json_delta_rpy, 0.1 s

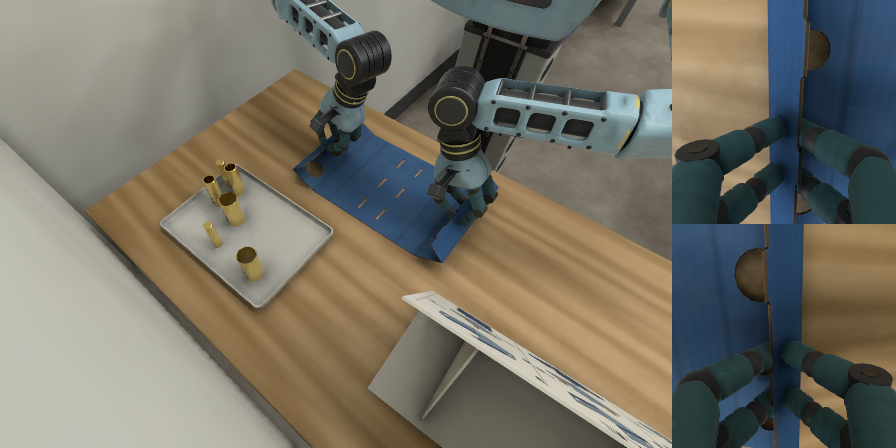R 405 -149 51, 0 -33 -94, -1 -94 33, 0, tips 19 -8 130, 19 6 129, -19 7 129, -19 -8 131. L 404 161 50, 1 33 -94, 0 -94 -33, 0, tips 19 8 130, 19 -7 130, -19 -7 129, -19 7 131. Base. Camera 840 243 594, -41 -38 -83, -63 77 -3

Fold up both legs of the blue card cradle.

{"right": {"position": {"x": 0.4, "y": 5.2, "z": 5.6}, "rotation": {"roll": 1.0, "pitch": 0.0, "yaw": -0.1}, "thumb": {"thumb_x": 0.0, "thumb_y": 0.9, "thumb_z": -0.4}}, "left": {"position": {"x": 0.0, "y": -5.3, "z": 5.6}, "rotation": {"roll": -1.0, "pitch": 0.0, "yaw": -0.2}}}
